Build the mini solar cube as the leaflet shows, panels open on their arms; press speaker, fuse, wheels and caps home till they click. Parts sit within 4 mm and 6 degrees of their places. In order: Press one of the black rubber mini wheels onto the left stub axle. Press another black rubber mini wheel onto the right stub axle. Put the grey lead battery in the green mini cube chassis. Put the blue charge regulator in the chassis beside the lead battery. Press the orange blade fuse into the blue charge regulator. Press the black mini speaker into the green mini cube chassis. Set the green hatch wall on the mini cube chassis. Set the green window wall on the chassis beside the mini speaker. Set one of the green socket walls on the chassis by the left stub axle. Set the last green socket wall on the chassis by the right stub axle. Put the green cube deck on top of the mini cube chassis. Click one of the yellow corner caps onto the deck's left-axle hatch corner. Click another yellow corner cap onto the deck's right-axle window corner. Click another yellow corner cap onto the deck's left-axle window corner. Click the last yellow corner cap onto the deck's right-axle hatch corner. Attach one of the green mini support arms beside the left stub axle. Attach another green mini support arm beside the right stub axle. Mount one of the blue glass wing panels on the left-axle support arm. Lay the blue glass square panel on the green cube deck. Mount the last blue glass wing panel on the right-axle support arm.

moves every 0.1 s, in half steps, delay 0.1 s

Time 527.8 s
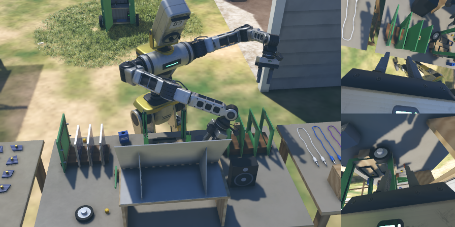C537 R536788567449585485528500404039e497730598 L615752650486591460403479487045e604724738

R469402451498462494500
R465406456498460494500
R463410457497460492500
R461416454495460493500
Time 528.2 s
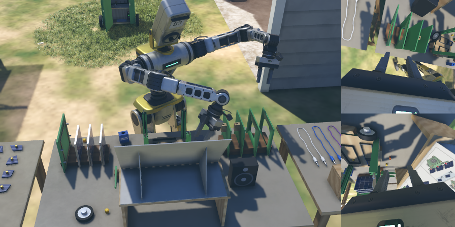C537 R529767556460587470554496416051e483713590 L615752650486591460403479487045e604724738

R463426450493458497500
R468436442493460497500e435462493
R474450440494464499500
R481468443493470500500
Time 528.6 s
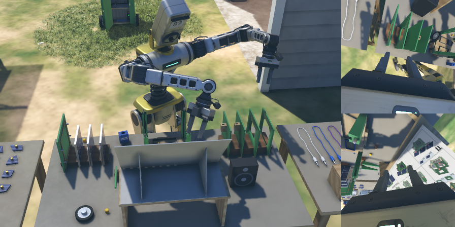C537 R521751545475586456576490436051e467702587 L615752650486591460403479487045e604724738

R486484451493478500500
R492494464496484501500
R497498478
R499500491500496500500
